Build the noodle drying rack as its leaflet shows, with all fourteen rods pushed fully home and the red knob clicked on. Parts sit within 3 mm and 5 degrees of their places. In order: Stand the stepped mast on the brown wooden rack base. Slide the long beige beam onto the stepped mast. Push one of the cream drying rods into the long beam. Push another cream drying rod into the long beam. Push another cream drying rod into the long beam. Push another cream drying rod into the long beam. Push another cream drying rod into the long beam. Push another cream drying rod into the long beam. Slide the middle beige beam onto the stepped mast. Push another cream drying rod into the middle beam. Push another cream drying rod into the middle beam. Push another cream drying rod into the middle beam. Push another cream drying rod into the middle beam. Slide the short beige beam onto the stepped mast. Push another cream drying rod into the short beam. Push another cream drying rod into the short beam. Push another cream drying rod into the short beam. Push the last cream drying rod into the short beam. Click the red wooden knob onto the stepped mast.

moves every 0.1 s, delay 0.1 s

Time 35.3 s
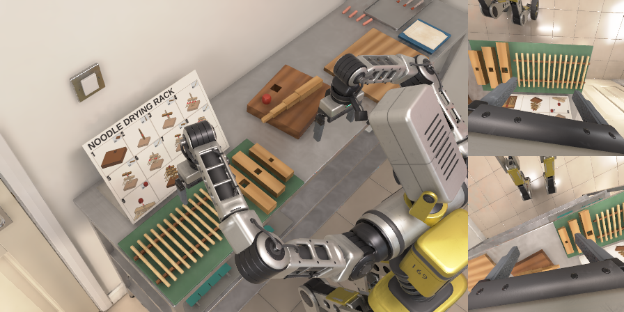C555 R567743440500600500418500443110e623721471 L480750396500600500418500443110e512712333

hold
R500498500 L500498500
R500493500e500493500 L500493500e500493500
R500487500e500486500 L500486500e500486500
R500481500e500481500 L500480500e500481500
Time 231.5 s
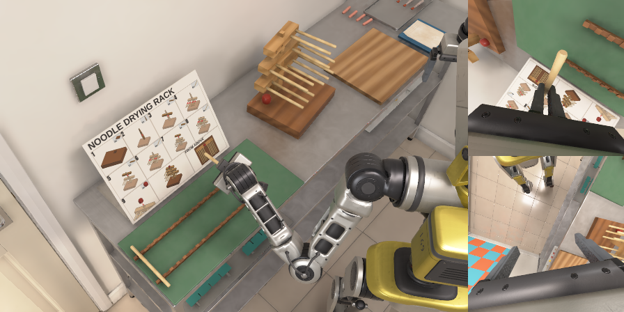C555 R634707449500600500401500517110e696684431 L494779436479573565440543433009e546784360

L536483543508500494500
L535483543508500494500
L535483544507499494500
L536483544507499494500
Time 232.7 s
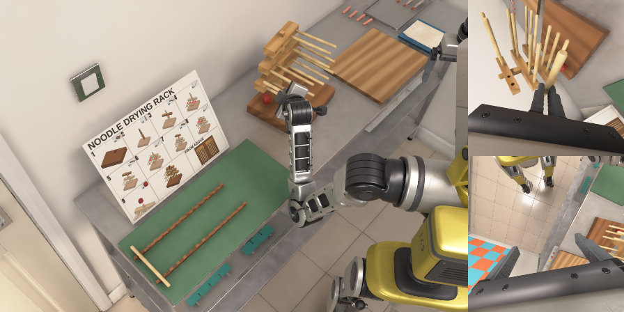C555 R634707449500600500401500517110e696684431 L542756494493551586460577450009e552788406

L537483543507500493500
L536483543507499494500
L533484542507499494500
L517489534506500496500
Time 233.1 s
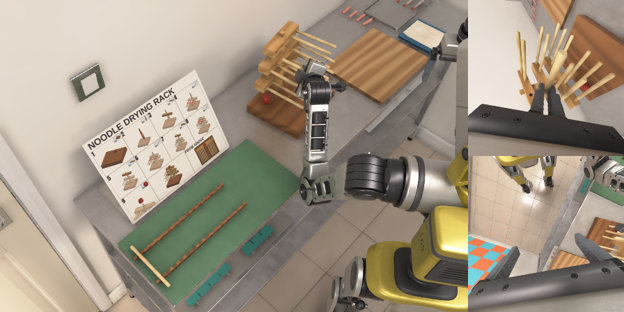C555 R634707449500600500401500517110e696684431 L555750510496544590467584457009e559785418

L500495524503500498500
L493499513501500499500
L495500505
L498501501
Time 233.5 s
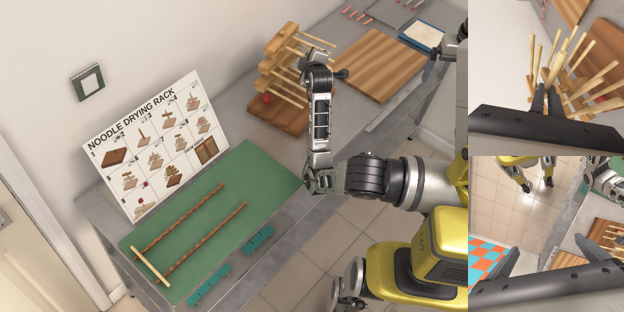C555 R634707449500600500401500517110e696684431 L557748519497541591470587460009e563782424

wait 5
L500500499
hold
hold
hold
L499500500
L496500501
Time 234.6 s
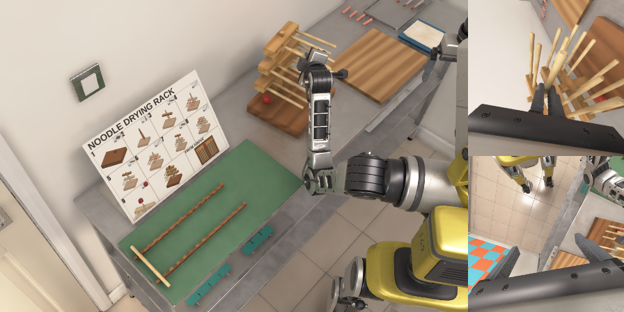C555 R634707449500600500401500517110e696684431 L556748519497541591470587460009e562782424

L494500501
L494500501
L495500502
L496500503
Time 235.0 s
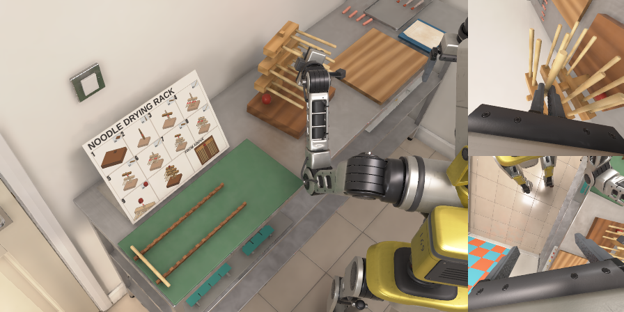C555 R634707449500600500401500517110e696684431 L554748519497541591470587460009e562782424

L496499503500501500500
L495499503
L495499503
L495500503
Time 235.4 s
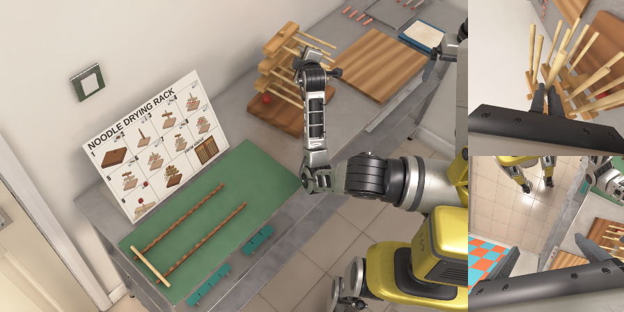C555 R634707449500600500401500517110e696684431 L553748520498541591469587460009e560781425

L495500503
L495500503500501500500
L495499503
L495500503
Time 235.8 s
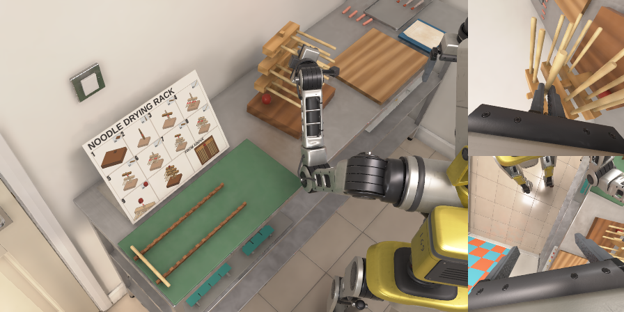C555 R634707449500600500401500517110e696684431 L550748522498541591469587461009e559781426

L495500502500500499500
L495500502500501499500
L495499503
L495499503
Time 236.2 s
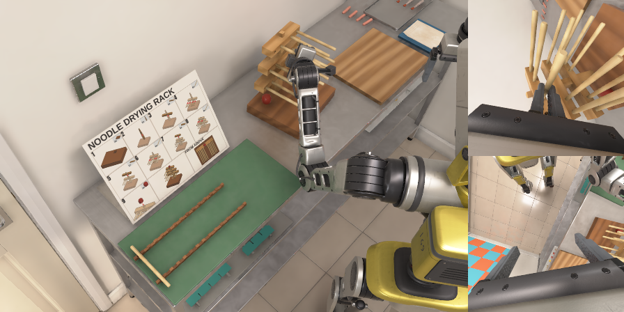C555 R634707449500600500401500517110e696684431 L548748523500541591469587461009e558780426

L496499502
L497500501
L499501500501499501500
L501501499501499502500
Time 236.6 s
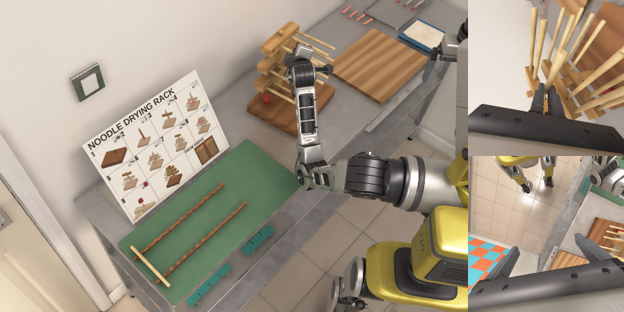C555 R634707449500600500401500517110e696684431 L547747524500541591470587461009e557779427

L502502498501499502500
L502501499
L502501499
hold
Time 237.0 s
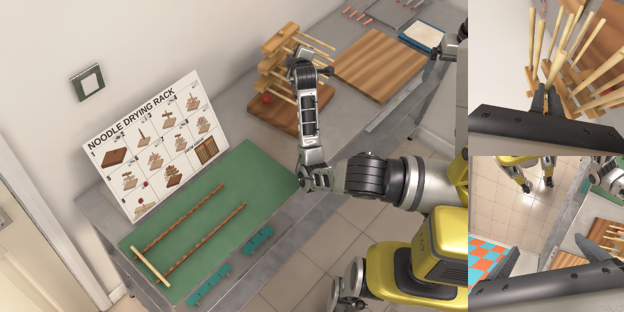C555 R634707449500600500401500517110e696684431 L548748523498540592468587462009e558780426

hold
L500500500500500500514
L500500500500500500510
hold
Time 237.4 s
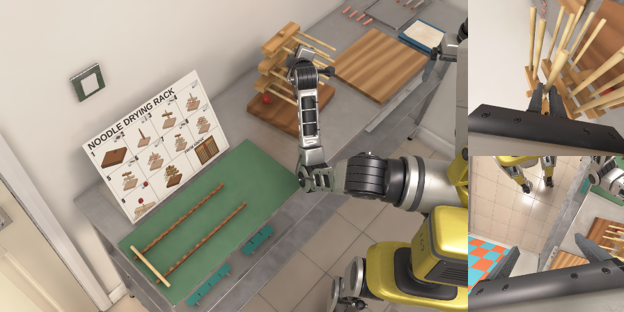C555 R634707449500600500401500517110e696684431 L548748523498540592468587462021e558780426

hold
hold
L496497495
L490492486
L481495474498500502500
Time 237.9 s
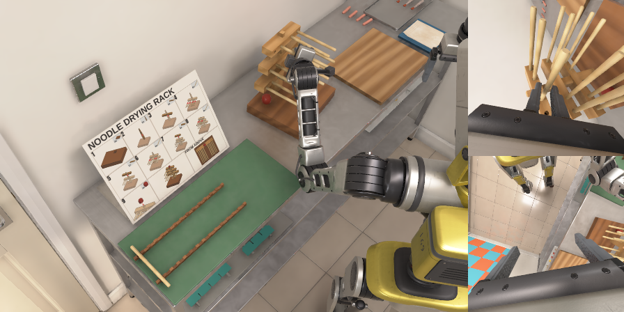C555 R634707449500600500401500517110e696684431 L547748522498540592468587462019e558780426

L474503464496501504500
L470511458494501505500
L468514455493501506500
L468516454493501506500
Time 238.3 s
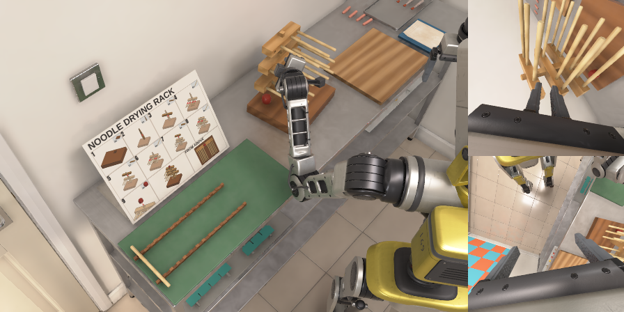C555 R634707449500600500401500517110e696684431 L536749506497545589463582457019e548783415

L467517453492501506503
L466517453492500506500
L466516453493500506497
L466517453493501506500
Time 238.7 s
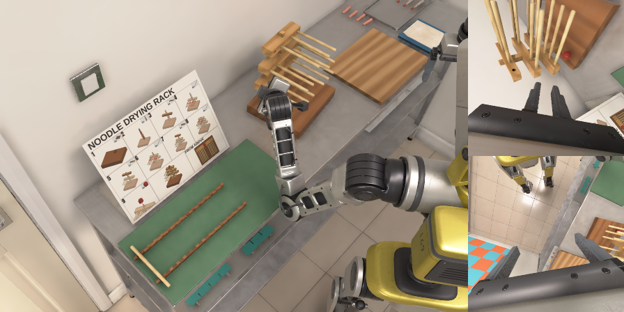C555 R634707449500600500401500517110e696684431 L521756486493554584455573449022e542785400

L466518454492501506500
L466518454492501506500
L466518454492501506500
L467517455492500506500
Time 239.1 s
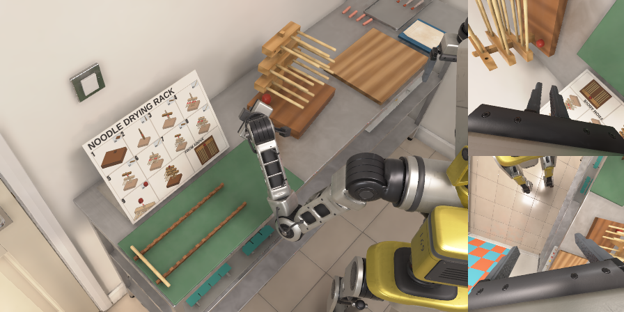C555 R634707449500600500401500517110e696684431 L509762468490561579449565443017e540786390

L467516455493500506500
L467517454493500506500
L467518453492501506500
L467517453492501506500
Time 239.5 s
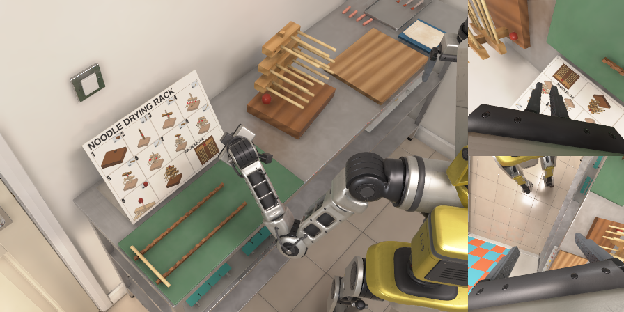C555 R634707449500600500401500517110e696684431 L493770446484568571442552437017e540785374

L467517453493500506500
L467517454493500506500
L468516455492500507500
L467516455492500507500
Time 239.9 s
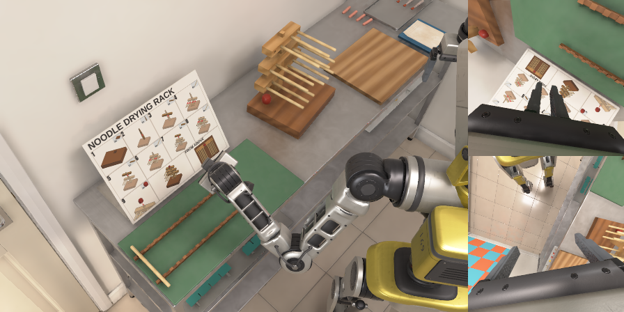C555 R634707449500600500401500517110e696684431 L480777429479573565438542433017e540783366

L467516455493501506500
L467516455493501506500
L468516454492500506500
L468516453492500506500
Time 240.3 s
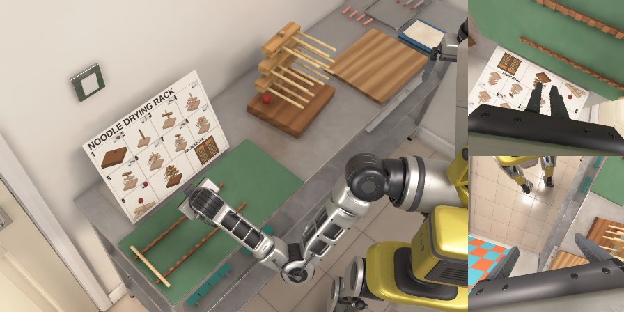C555 R634707449500600500401500517110e696684431 L465784407472578556433527430017e538777355

L467515453493500507500
L467515454493500507500
L468515455492500506500
L469516455492501506500
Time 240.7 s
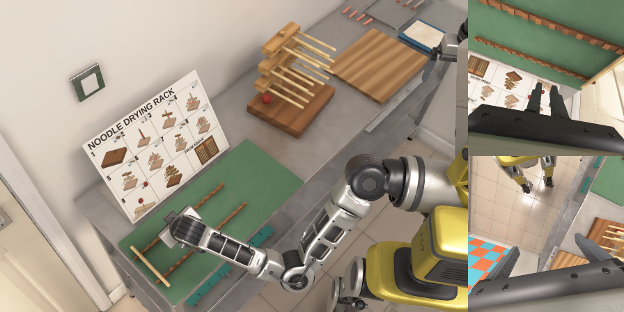C555 R634707449500600500401500517110e696684431 L452790390466580549431515429017e536773350

L469517455493501506500
L475519465495500505500
L485521479496500503500
L493517491498500502500
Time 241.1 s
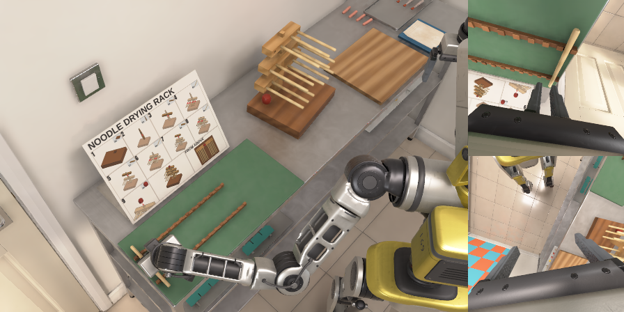C555 R634707449500600500401500517110e696684431 L440797372461582542430503429017e532768347

hold
L500502500
hold
hold
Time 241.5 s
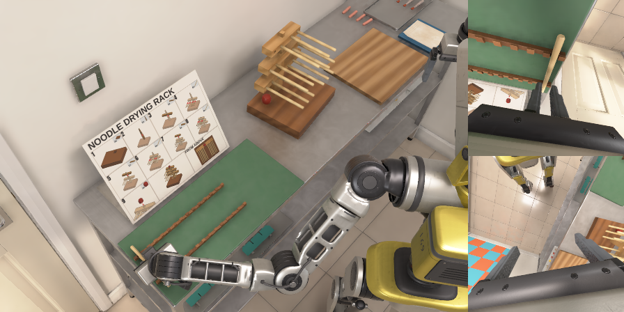C555 R634707449500600500401500517110e696684431 L438802369459582541429500429017e532768348

hold
L500509500500499500500e501505505
L500518499
L500520499
L500517500
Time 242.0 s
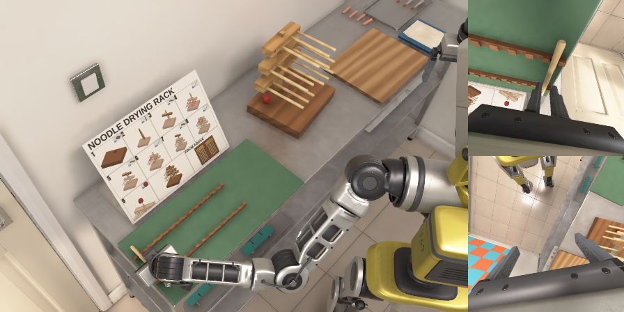C555 R634707449500600500401500517110e696684431 L438806369459582540430500428017e532769349

L500510500
hold
hold
L500500500500500500483
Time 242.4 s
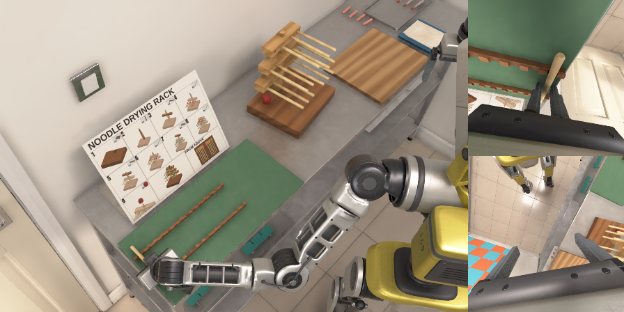C555 R634707449500600500401500517110e696684431 L438810369459582540430500428017e533770350

hold
hold
hold
L500498500
L501488501
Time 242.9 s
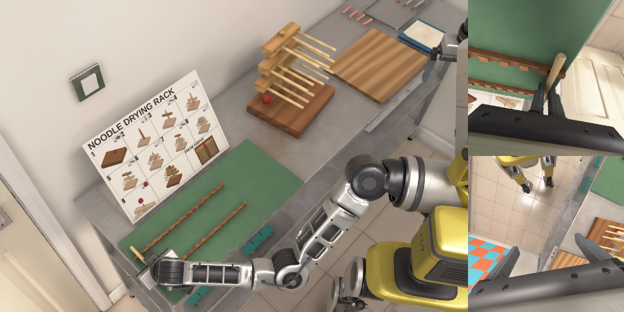C555 R634707449500600500401500517110e696684431 L438810369459582540430500428009e533770350

L505478505500499499500
L516473517502499497500
L527475530505500496500
L533479539507500495500
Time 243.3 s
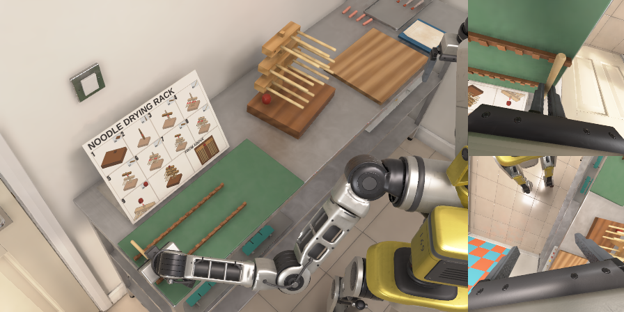C555 R634707449500600500401500517110e696684431 L443801374460582541431503428009e536772348

L534481543507499494500
L535481543507499494500e511514510
L536481542507500494500e510514512
L536482542507500494500
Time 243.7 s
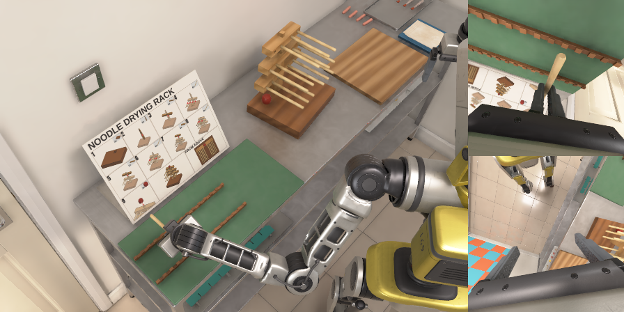C555 R634707449500600500401500517110e696684431 L455793389465581548433513427009e540776351

L536482544507500494500
L536482545507500494500
L536482544507499494500
L537482544507499494500
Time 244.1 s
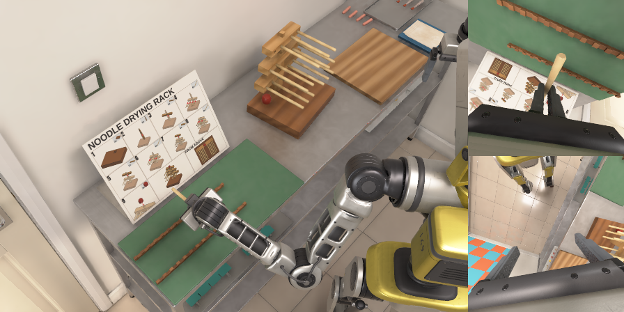C555 R634707449500600500401500517110e696684431 L471786407471578555435526429009e544781356

L538481544507500494500
L537481543507500494500e500505514
L536481542507500494500e497502509
L536482542507500494500e497503513
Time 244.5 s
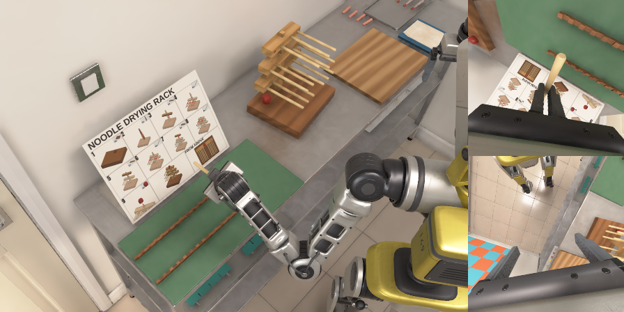C555 R634707449500600500401500517110e696684431 L487778425476575562438538431009e545784363

L537482542507500495500
L537480543507499495500
L536479543507499494500e489500521
L536479543507500494500e484496517
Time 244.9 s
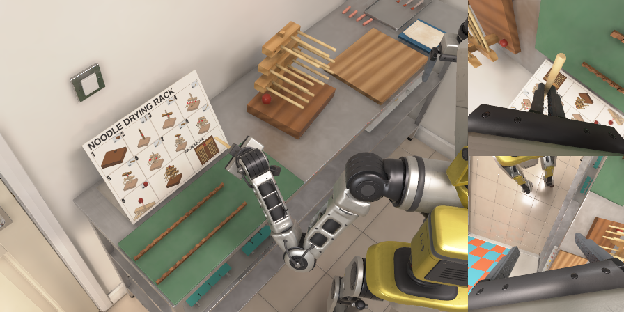C555 R634707449500600500401500517110e696684431 L502770443481570569443549434009e544786370

L537480543507500494500e486496522
L536480543507499494500e489498531
L535480543507499495500e491497536
L534480543507500495500e492496539
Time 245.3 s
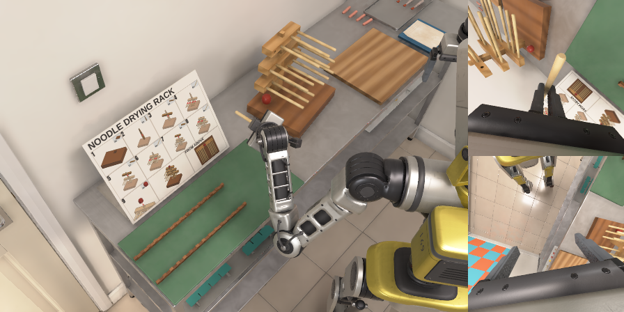C555 R634707449500600500401500517110e696684431 L518761462486565575448560439009e538784381

L534479543507500494500e495494540
L535481543507499494500
L536484543508499494500
L536487544509499493500
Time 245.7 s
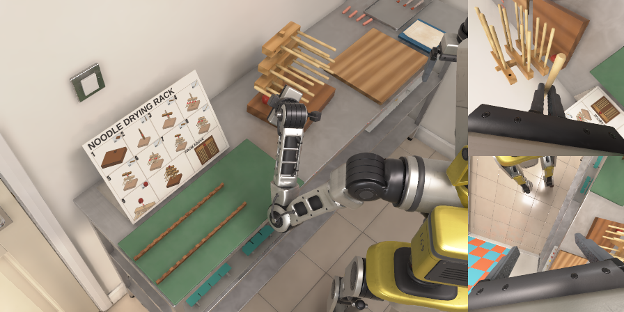C555 R634706449500600500401500517110e696684431 L533753480490558581454569444009e535782398

L535490546509499492500
L533494548510499491500
L529498548511499491500
L514500538509500494500
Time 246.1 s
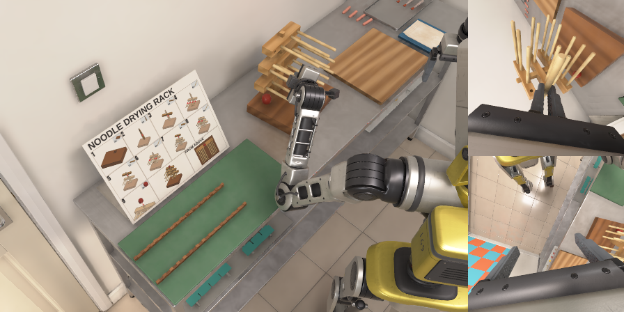C555 R634707449500600500401500517110e696684431 L548748499494548588464581453009e542781412

L499501526505500497500
L493502514
L495501506
L498500502
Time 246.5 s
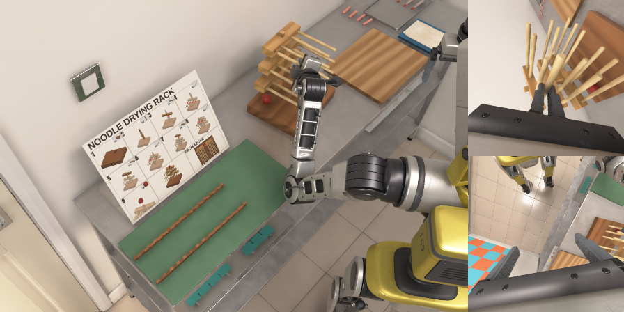C555 R634707449500600500401500517110e696684431 L550748512497541591469586460009e547782416

hold
L499501500
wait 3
L499500500
L497500501500500499500
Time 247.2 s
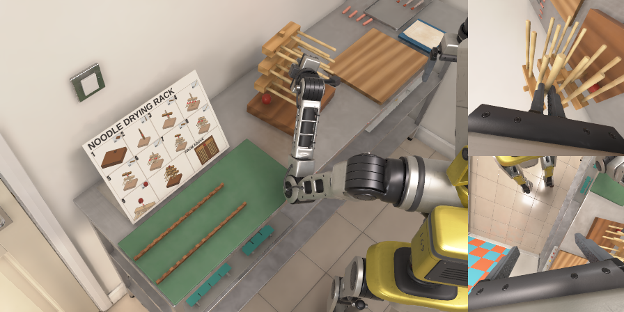C555 R634707449500600500401500517110e696684431 L550748512497541591469586460009e547782416

L495499501
L495499502
L496499503
L496500503500501500500
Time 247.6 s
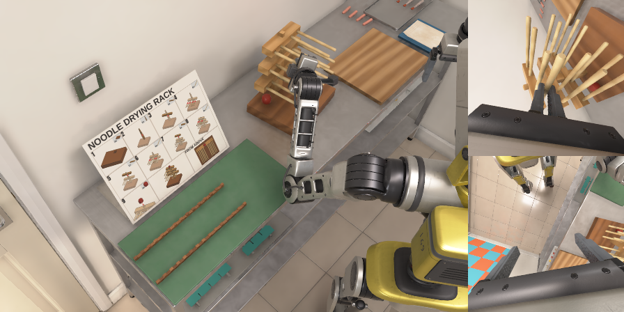C555 R634707449500600500401500517110e696684431 L548748513497541591470587460009e546781417

L496500503
L496500503
L496500503500501499500
L496499503
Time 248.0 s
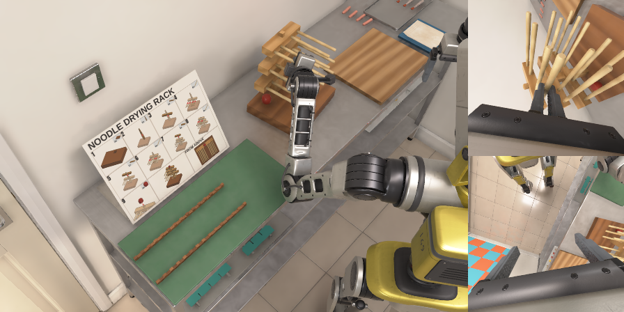C555 R634707449500600500401500517110e696684431 L546748514498541591469587461009e545781417

L495500503
L496500503
L496499503500501500500
L496499503
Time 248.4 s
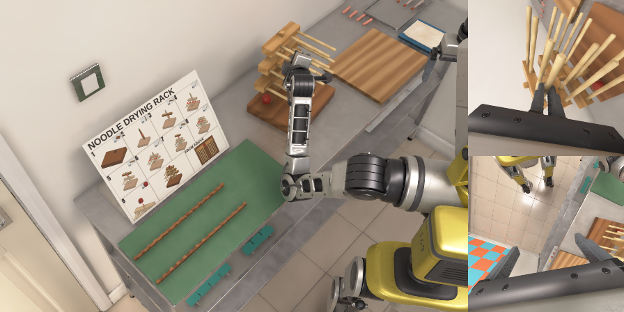C555 R634707449500600500401500517110e696684431 L545748515499541591470587461009e545780418

L495500503
L496500503500501500500
L496500502
L497500502
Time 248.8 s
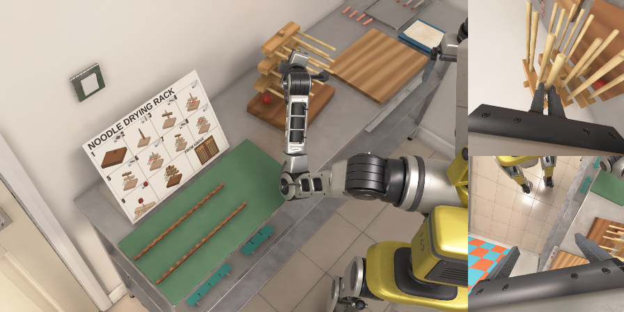C555 R634707449500600500401500517110e696684431 L543748516500541591469587461009e544779418

L498500502500499500500
L500500501500497500500
L502501500500495501500
L504501500501495501500
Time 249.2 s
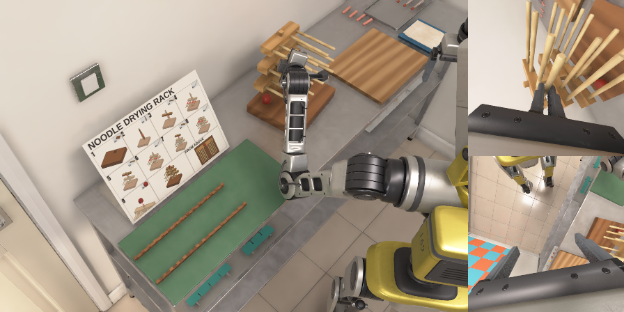C555 R634707449500600500401500517110e696684431 L543748517499541591470587460009e545779419

L505501501501495501500
L505500501501495501500
hold
L501500499
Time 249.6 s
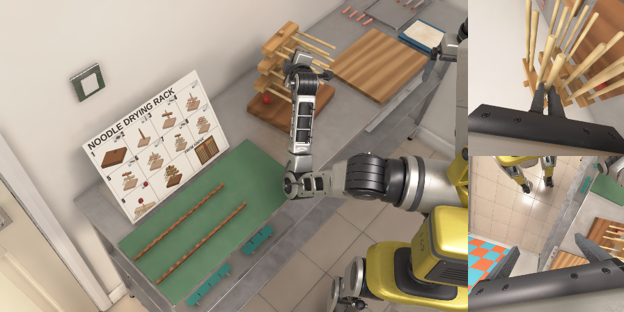C555 R634707449500600500401500517110e696684431 L545748517491540591472587459009e547780419

L499501498500503500500
L498501497500505500500e489499494
L498500497500504500500e490498495
hold
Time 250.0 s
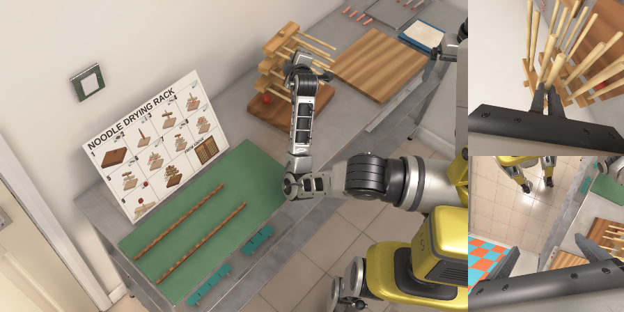C555 R634707449500600500401500517110e696684431 L544748516495540592470587461009e545780418

hold
hold
L500500500500500500514
L500500500500500500510
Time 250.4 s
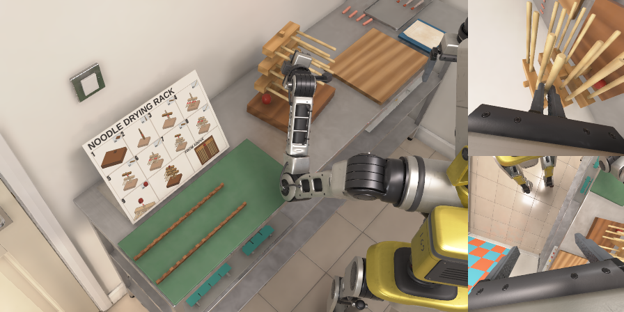C555 R634707449500600500401500517110e696684431 L544748516496540592469587461020e544780417

hold
hold
L500499499
L496494492500500501500
L496487485499502502500
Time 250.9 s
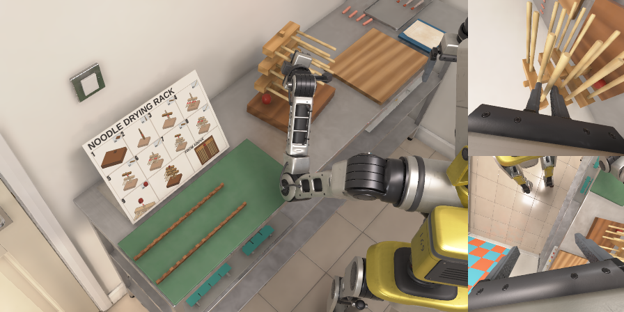C555 R634707449500600500401500517110e696684431 L544748515496540592469587461019e544780417

L511480486496506506500
L530476492494509511500
L541477496493510513500
L542481497493510513505
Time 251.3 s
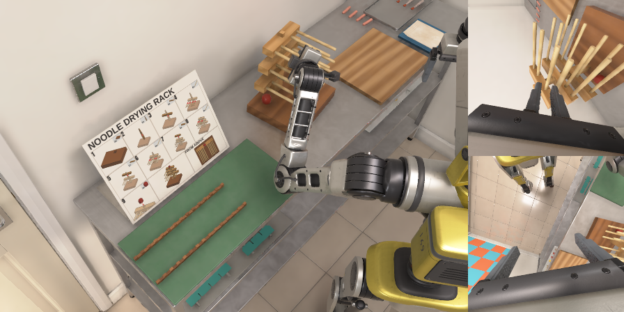C555 R634707449500600500401500517110e696684431 L551739510500545589456580460019e540775421

L536489498493510514500
L529498500493509515500
L523506501493508515500
L521510502493508516500
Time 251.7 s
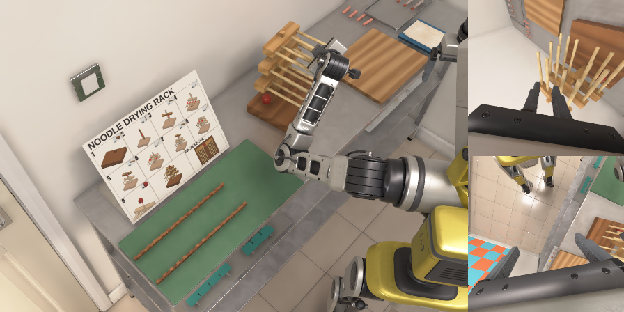C555 R634707449500600500401500517110e696684431 L567736510500555583433562459024e540765433

L520511502493508516500
L519511502493507516500
L519512502493507516500
L520511502493507515500
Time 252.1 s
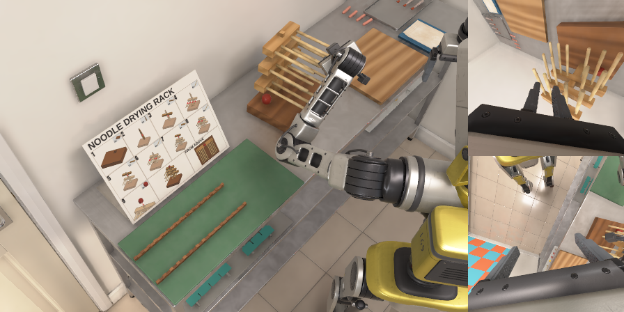C555 R634707449500600500401500517110e696684431 L574740511495562578418542462024e541762437

L519510505493503515500
L516507508493498515500
L512503511495491512500
L508499512497486509500e523483520
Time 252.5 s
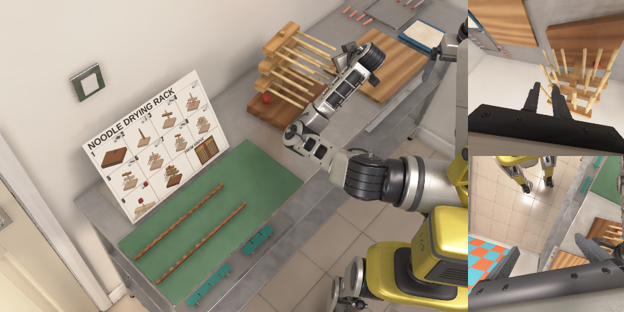C555 R634707449500600500401500517110e696684431 L581744513482567572410518460024e547757444

L507496511498485507500e512472519
L505496510499486505500e496454519
L503497509499485505500e491443517
L502498510498483505500e503442516
